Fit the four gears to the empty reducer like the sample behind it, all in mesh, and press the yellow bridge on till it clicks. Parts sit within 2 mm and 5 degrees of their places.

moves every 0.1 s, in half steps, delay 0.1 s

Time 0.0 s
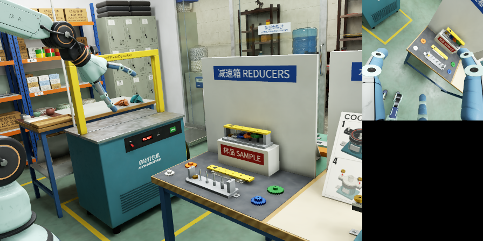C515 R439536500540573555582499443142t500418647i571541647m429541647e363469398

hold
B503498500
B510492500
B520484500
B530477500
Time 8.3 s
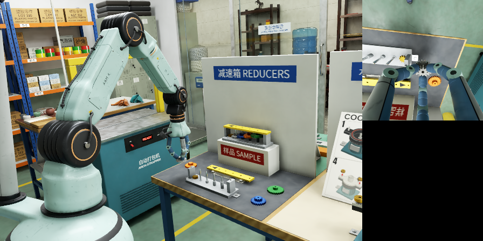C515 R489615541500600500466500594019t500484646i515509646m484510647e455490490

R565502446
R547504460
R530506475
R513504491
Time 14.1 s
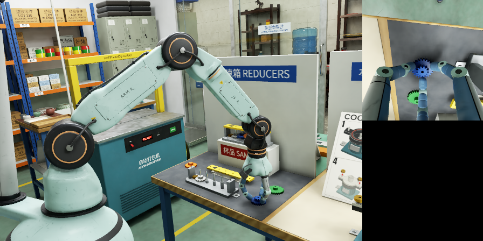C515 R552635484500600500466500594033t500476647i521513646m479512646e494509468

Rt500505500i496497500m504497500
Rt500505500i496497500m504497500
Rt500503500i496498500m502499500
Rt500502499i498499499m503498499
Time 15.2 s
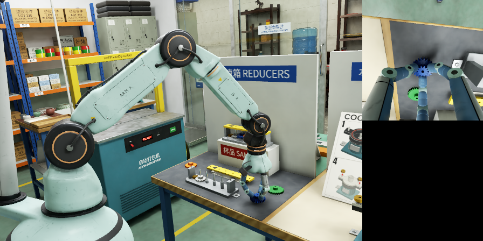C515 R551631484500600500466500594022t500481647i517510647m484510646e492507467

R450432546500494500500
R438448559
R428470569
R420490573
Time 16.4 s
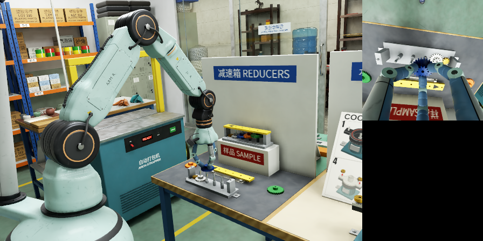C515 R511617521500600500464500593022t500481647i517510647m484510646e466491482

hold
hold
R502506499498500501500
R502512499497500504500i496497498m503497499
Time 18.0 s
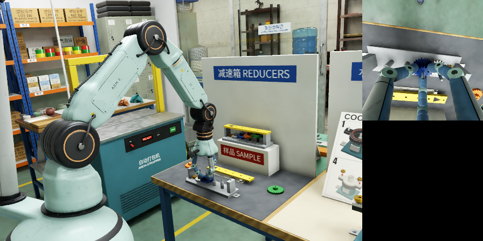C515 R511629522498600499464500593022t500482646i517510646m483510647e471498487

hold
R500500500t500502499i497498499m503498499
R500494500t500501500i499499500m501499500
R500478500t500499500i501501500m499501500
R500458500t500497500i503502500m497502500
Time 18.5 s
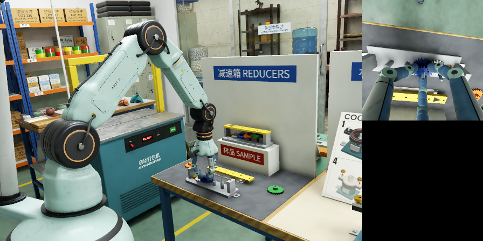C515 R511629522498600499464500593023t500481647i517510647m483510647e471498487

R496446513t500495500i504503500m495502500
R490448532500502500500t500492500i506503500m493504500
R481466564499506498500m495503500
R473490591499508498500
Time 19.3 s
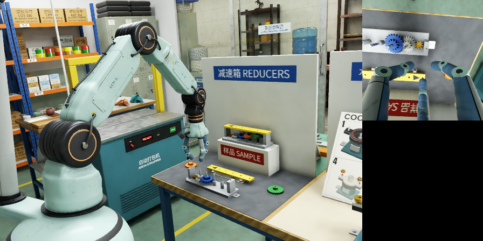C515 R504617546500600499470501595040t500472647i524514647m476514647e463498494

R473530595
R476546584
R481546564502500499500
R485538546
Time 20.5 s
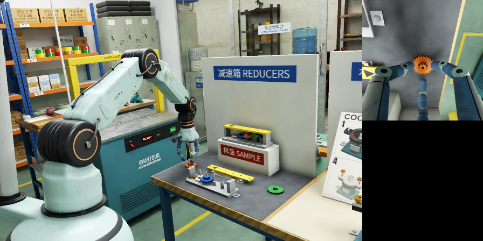C515 R496631572500600500473500596040t500472647i524514647m476514647e462518510

R500516500
hold
hold
Rt500505500i495498500m505497500
hold
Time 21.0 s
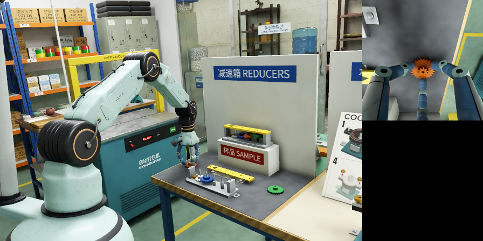C515 R496635572500600500473500596039t500472647i524514647m476514647e462520511

Rt500505500i495497500m505497500
Rt500505500i495497500m505497500
Rt500505500i496497500m505497500
Rt500505500i495497500m505497500
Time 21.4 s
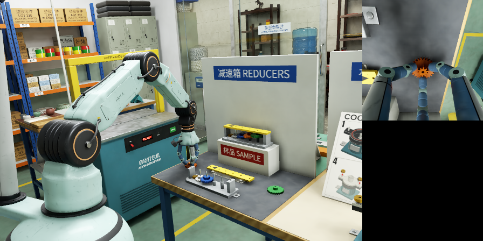C515 R496635572500600500473500596027t500479647i518511647m482511647e462520511

Rt500505500i495497500m503498500
Rt500501500i499499499m502499499
Rt500503498i495497497m506496497
hold
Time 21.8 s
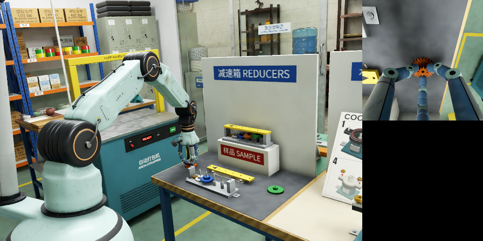C515 R496634572500600500473500596020t500482647i515509648m484510648e462520511

hold
Rm505497498
Ri496498498
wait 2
R501480497
R503460492
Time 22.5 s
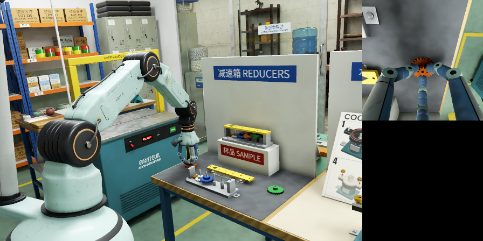C515 R496635572500600500473500596019t500482646i515509647m485509647e462520511

R512446467500506500500
R522442439500514500500
R531438421500516500500
R535442410498516501500
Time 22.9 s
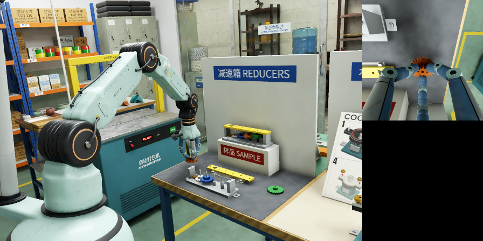C515 R498624566500600500477500597019t500482646i515509646m485509647e462510505

R538464399498510501500
R541486396
R542498393
R542500393
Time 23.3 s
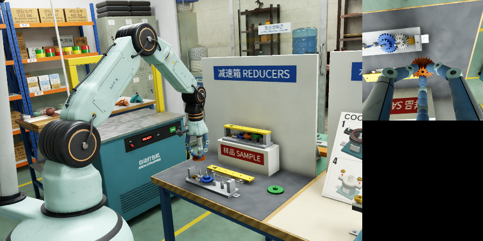C515 R506616544500600501485499599019t500482646i515509646m485509647e464498493

R539500397
R536500405
R529504424
R520506447
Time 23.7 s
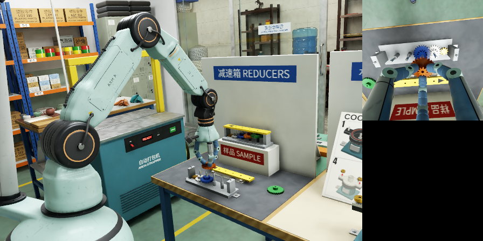C515 R515616522500600501484499599019t500482646i515509646m485509647e468492482

R509504473
R503502492
hold
hold
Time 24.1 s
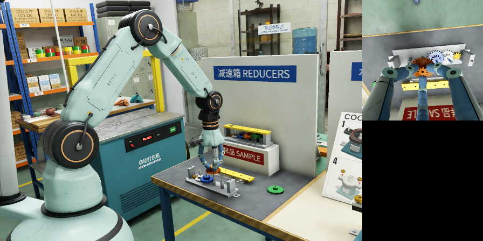C515 R517617515500600500484500599019t500482646i515509646m485509647e469491480

R499506503498476496500
R499512503500454496500
R499514503501464497500
R500512500
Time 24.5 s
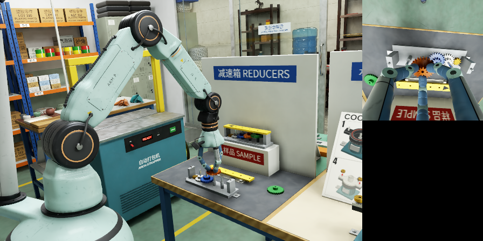C515 R517619515502600500465500594019t500482646i515508646m485509647e469492480

R500514500
R500520500
R500522500
R500520500
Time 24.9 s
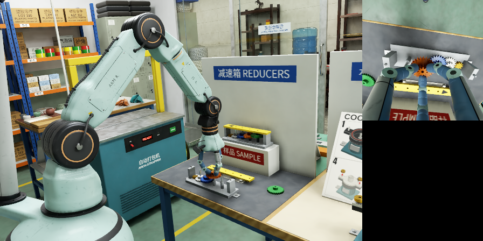C515 R517623515502600500463501593019t500482646i515508646m485509647e471494481

R500518500
R500514500
R500512500m504496498
R500512500
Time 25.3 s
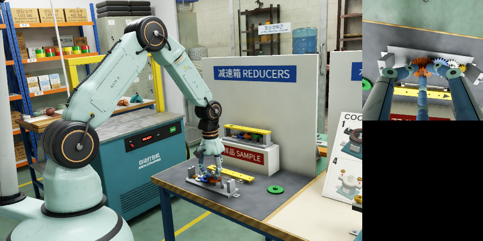C515 R517626515502600500463500593019t500482646i515508646m485509647e472496483

R500508500
hold
hold
R500500500t500502500i498499500m502499499
R500494500t500499500i500499500m501500500
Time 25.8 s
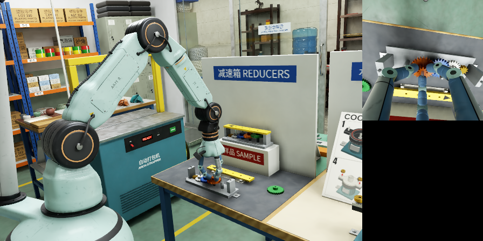C515 R517627515502600500463500593019t500482646i515508646m485508647e473497483

R500476500t500498500i502501500m498501500
R504460500t500496500i503502500m496502500
R523454493500504500500t500491500i508506500m490505500
R547458487500508500500t500493500m492505500
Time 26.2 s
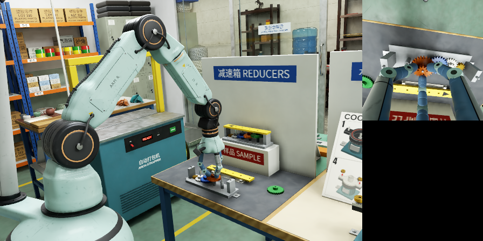C515 R518623515502600500463500593024t500479647i517509647m483509647e471494481

R575478479501514502500
R595496476499518503500m499501500
R604504471498518501500i501500500
R606504470500518500500
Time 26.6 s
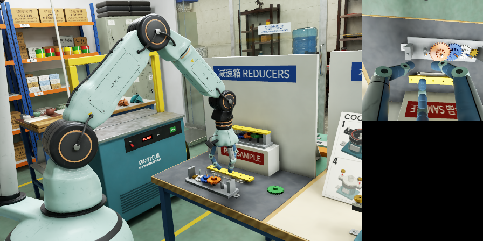C515 R532617511501600500472500596040t500473647i524514647m475514647e477496478

R604504471500520500500
R603510472500518500500
R596530473500512500500
R585548477
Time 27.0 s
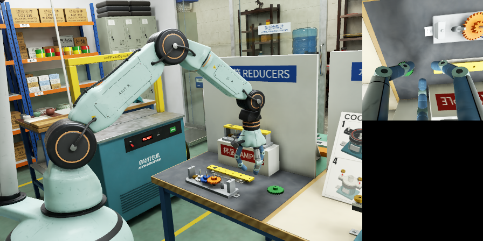C515 R555618505500600500485500599039t500472647i524514647m476514647e489508475

R565548482
R545536488
R526518493
R508506498
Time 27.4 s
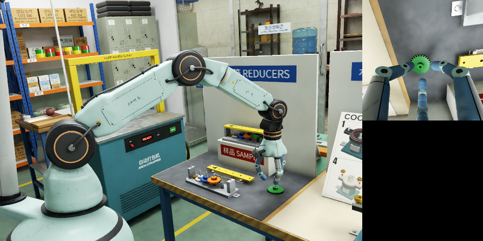C515 R570627501499600500487500599039t500472647i524514647m476514647e499523473

hold
hold
hold
hold
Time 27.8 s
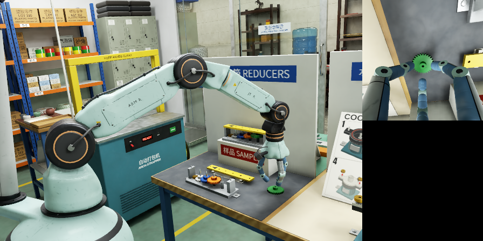C515 R571628500500600500487500599039t500472647i524514647m476514647e500524473

R501516502500512500500
R500530504500520500500
R500532504500516500500
R501524502
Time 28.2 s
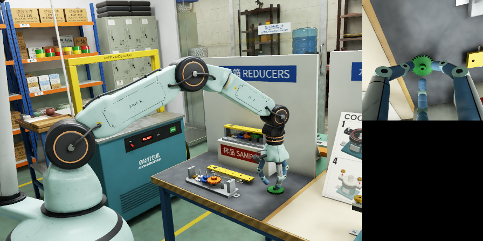C515 R571632501500600500496500600039t500472647i524514647m476514647e500526473

R500514500
hold
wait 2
Rt500506500i495497500m505497500
hold
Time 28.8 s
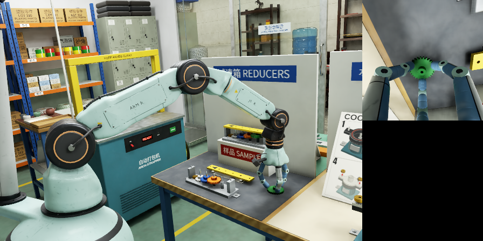C515 R571635501500600500498500600039t500472647i524514647m476514647e501528474

Rt500506500i495497500m506497500
Rt500506500i495497500m506497500
Rt500505500i495497500m506497500
Rt500506500i495497500m506497500
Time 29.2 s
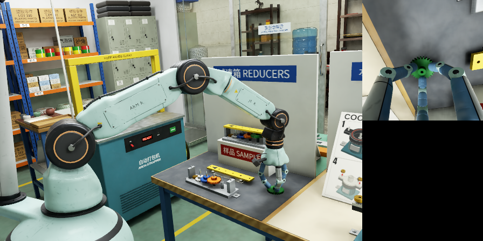C515 R571635501500600500498500600025t500480647i519510647m482510647e501528474

Rt500506500i495497500m506497500
Rt500501499i495497499m506497499
Rt500500499i495497500m501499499
Rt500503499i498499499m504497498
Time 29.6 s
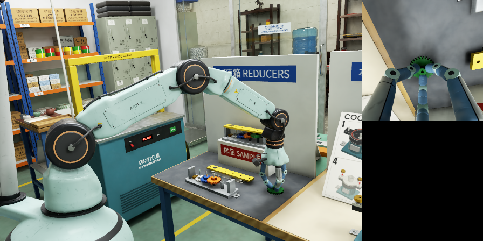C515 R571634501500600500498500600015t500484647i513507647m487508648e501528474

Rt500508498i495498497m507496496
Rt500507498m507496497
Ri496498498
R500490500t500505498
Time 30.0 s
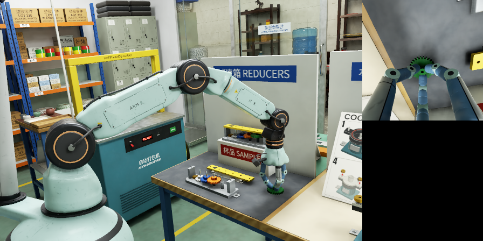C515 R571635501500600500498500600013t500485647i512507647m487508647e501528474

R498472501
R481454503500496500500
R452442507500490500500
R427438511500488500500
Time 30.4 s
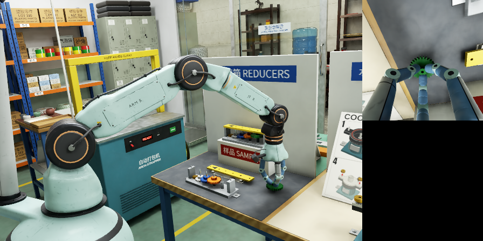C515 R569629501500600500497500600013t500486647i512507647m487508648e499523474

R413438514500486500500
R401450517500488500500
R392474517i495498498m506494497
R389494517499498503500i494498497m507494496
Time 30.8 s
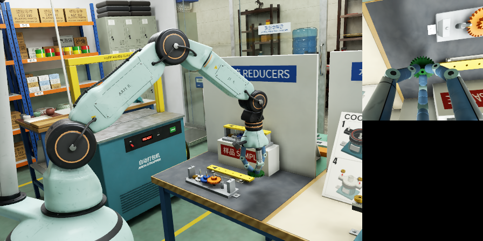C515 R551617504501600500487500599013t500486647i513507647m487508648e486504474

R396500516
R411502515
R431504511
R460506505i496499498m506495497
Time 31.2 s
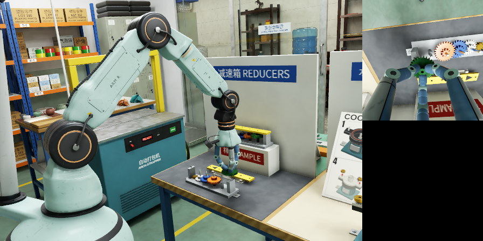C515 R529616508501600500486500599013t500485647i512507646m487508648e474493476

R483504502
hold
hold
hold
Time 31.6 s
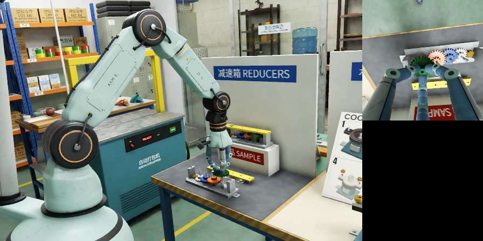C515 R524617508500600500487500599013t500486647i512507646m487508648e472492477

R500506500498504496500
R500512500499508494500
R500514500500506496500
R500512500499502498500
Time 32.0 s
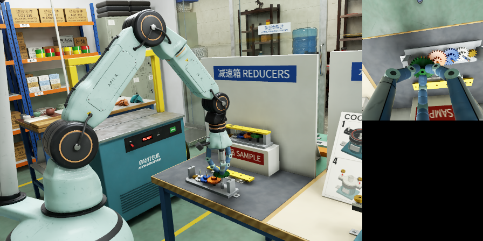C515 R524618508502600500490501599013t500486647i512507646m487508648e472492477

R500516500
R500520500
R500520500
R500516500
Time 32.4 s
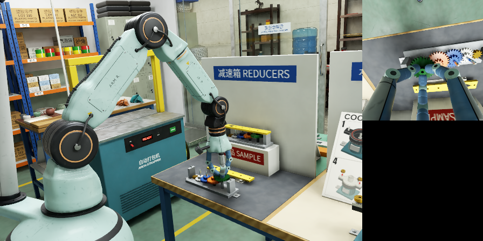C515 R524622508503600499491501600013t500486647i512507646m487508648e473494478

R500514500
R500512500
hold
hold
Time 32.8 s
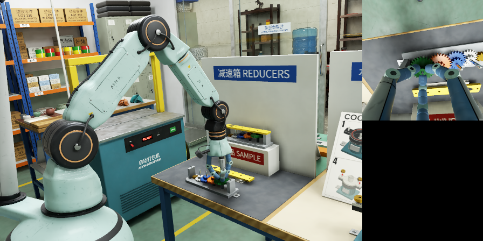C515 R524625508503600499490501600013t500486647i512507646m487508648e475496479

R500500500t500504499i497499499m505496498
R500494500t500501499i499500499m502499499
R501478502t500499500i501501500m499500500
R502462504500504500500t500497500i503502500m497501500
R508462520500524500500t500495500i504503500m496502500
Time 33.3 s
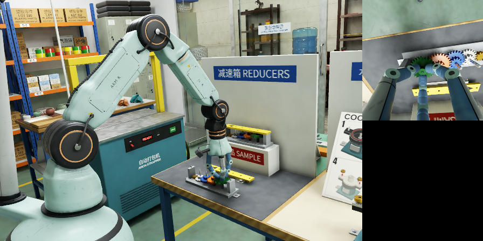C515 R524623508503600499490501600015t500485647i513508646m486509648e474495479

R517472541501548502500t500486499i512507500m489506499
R522488556502564504500t500489499i509505500
R526500563502574504500m493504499
R528504567503578501500t500499500
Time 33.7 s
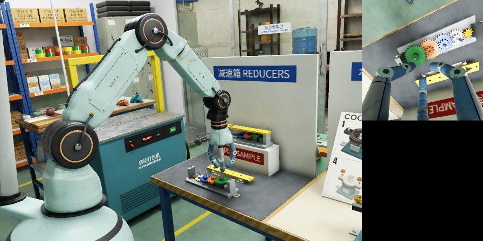C515 R527617516502600499521501598036t500473647i522513646m478513647e473495480

R527506565503574501500
R528522567503556501500
R528538567503534501500
R523542558503518501500m501500500
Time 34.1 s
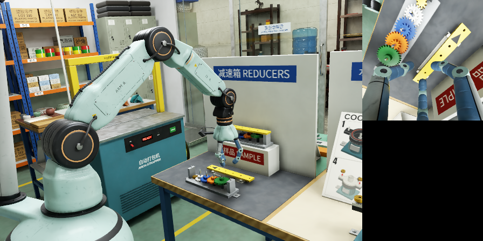C515 R533619530500600499567500574040t500472647i524514646m475514647e478505487

R516536544
R509522522
hold
R500500500
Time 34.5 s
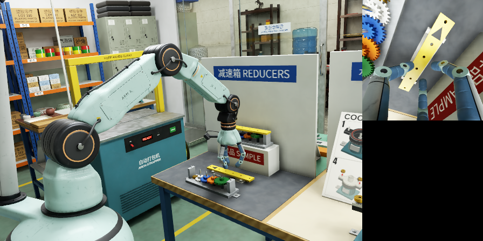C515 R536626540500600500573500569040t500472647i524514646m476514647e482516493

hold
R500502500t500494500i505503500m495503500
R498512501500498500500t500492500i507504500m493504500
R498520501
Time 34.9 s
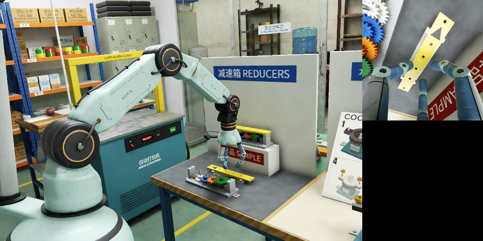C515 R536627540500600500572500569045t500469647i526515646m474516647e482515493

R498526501
R500526500
R500524500
R500522500
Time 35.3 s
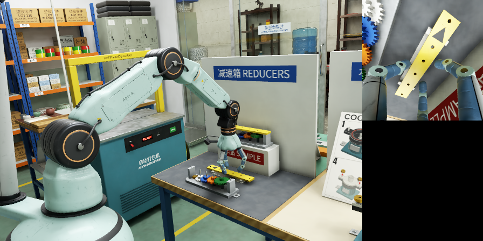C515 R536632540500600500572500570056t500464647i531518646m469518647e483518494

hold
R500504500
R500500500
hold
Rt500505500i496498500m504497500
hold
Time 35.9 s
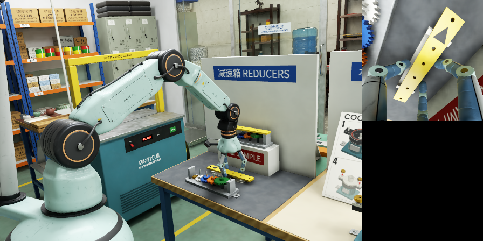C515 R536635540500600500572500570056t500464647i531518646m469518647e483520494

Rt500505500i496498500m504497500
Ri496497500m505497500
Rt500500499i496497500m501500500
Ri496497500
Rt500501500i499499500m501499500
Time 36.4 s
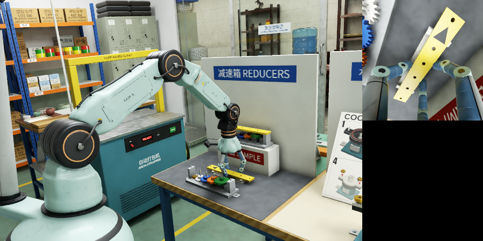C515 R536635540500600500572500570046t500467647i526515647m474516647e483520494

Rt500506499i496497498m506496498
Rt500509498i493495497m509494497
hold
hold
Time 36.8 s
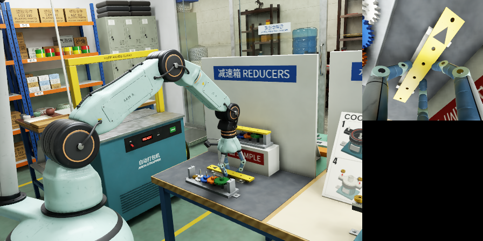C515 R536635540500600500572500570041t500469647i523515646m477515646e483520494

Ri496495498m504495498
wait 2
R500488500
R500474500i497494499m503494499
R497458499
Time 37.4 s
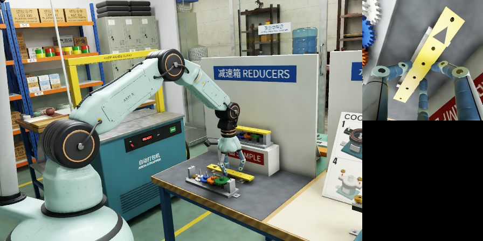C515 R536633540500600500572500570040t500468647i522514646m478514646e483520494

R493448495
R480446479
R466450464
R451464453
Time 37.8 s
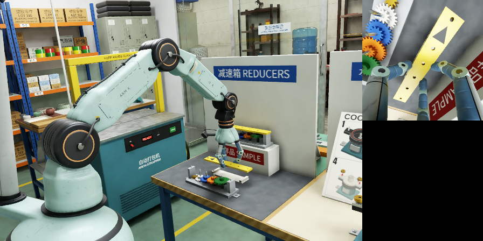C515 R533622537500600501572500570040t500468647i523514646m478514646e480511491

R447480449i498494498m502494498
R449494450
R455504456498500501500
R465508466
